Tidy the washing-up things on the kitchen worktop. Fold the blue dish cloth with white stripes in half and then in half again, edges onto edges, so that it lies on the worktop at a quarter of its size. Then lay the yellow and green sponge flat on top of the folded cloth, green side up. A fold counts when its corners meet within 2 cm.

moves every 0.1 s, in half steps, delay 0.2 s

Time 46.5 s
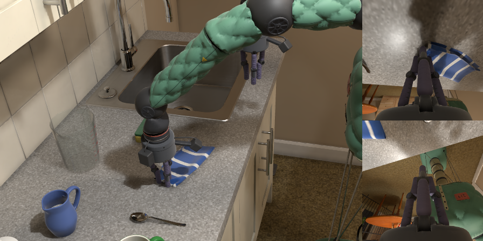C535 R539666538500600500503500600025e595547574 L476708484503600505457497590015e541591471

L510448511495500504492
L511432516495500504492
L519428523495500504500
L521432527495500501500
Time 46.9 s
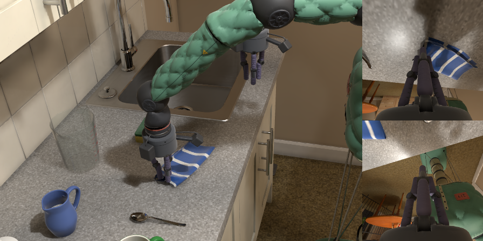C535 R539666538500600500503500600025e595547574 L476704485502600503457498590014e542588472

L517452522496500502495
L510472511497500501500
L506488506
hold
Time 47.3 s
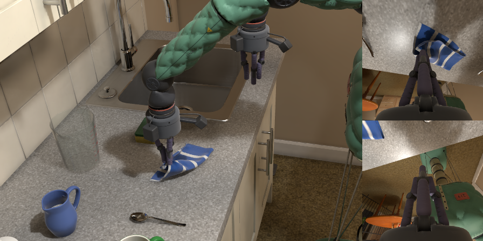C535 R539666538500600500503500600025e595547574 L479694489500600500457500590005e546578473

hold
hold
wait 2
L503498499
hold
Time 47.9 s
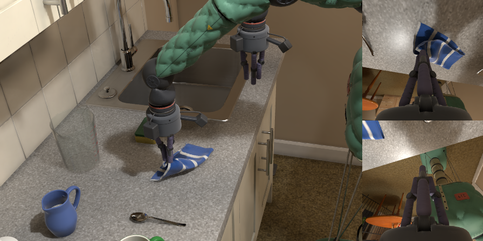C535 R539666538500600500503500600026e595547574 L479694489500600500457500590004e546577473

hold
hold
hold
hold
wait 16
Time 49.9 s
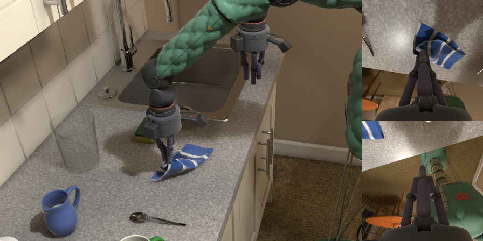C535 R539666538500600500503500600026e595547574 L479694489500600500457500590004e546577473

hold
hold
hold
hold
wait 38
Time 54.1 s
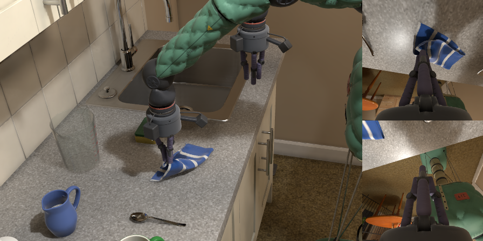C535 R539666538500600500503500600026e595547574 L479694489500600500457500590004e546577473

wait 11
L497516494
L492534486
L490550482
L492552486
